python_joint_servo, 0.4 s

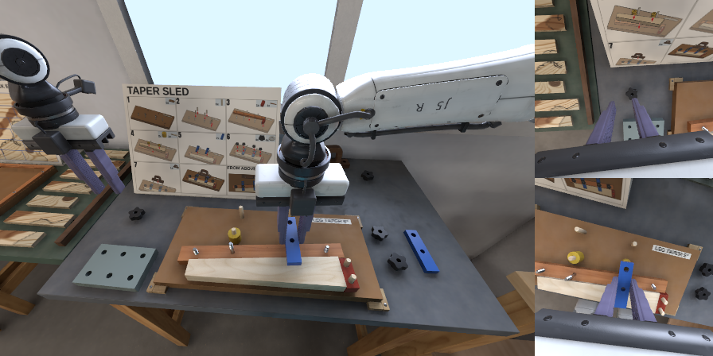R joints 111 20 -102 109 -73 80 -98, 373 -37 87, 0 0 -100, 5 -100 0, 25. L joints 121 61 -117 93 104 -90 32, 469 379 113, 0 0 -100, 5 -100 0, 35. Torso joints 326. Base. Camera 153 3 441, 74 3 -67, 3 -100 0
right.servo_j([1.933, 0.356, -1.774, 1.906, -1.270, 1.399, -1.707])
right.gripper.move(0.025)
left.servo_j([2.113, 1.071, -2.043, 1.629, 1.818, -1.569, 0.551])
left.gripper.move(0.035)
torso.move(0.326)
base.move(0.000, 0.000, 0.000)

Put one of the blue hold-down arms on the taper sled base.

right.servo_j([1.916, 0.354, -1.788, 1.911, -1.293, 1.383, -1.700])
right.gripper.move(0.000)
